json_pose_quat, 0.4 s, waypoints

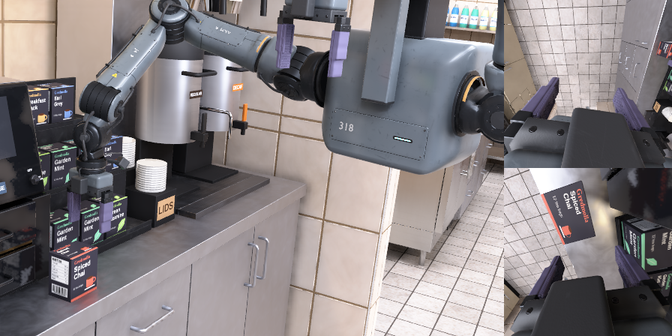R 407 -535 151, 0 0 -100, 13 -99 0, 88. L 392 11 589, 0 0 -100, 0 -100 0, 94. Base. Camera 1298 611 690, -77 -59 -26, -63 77 9
{"right": {"position": [0.407, -0.535, 0.151], "rotation": [0.002, 0.998, 0.065, 0.001], "gripper": 0.088}, "left": {"position": [0.392, 0.011, 0.589], "rotation": [0.000, -1.000, 0.000, 0.000], "gripper": 0.094}, "base": [0.000, 0.000, 0.000]}

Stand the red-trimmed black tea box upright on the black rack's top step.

{"right": {"position": [0.453, -0.512, 0.121], "rotation": [0.002, 0.994, 0.109, 0.001]}, "base": [0.000, 0.000, 0.001]}
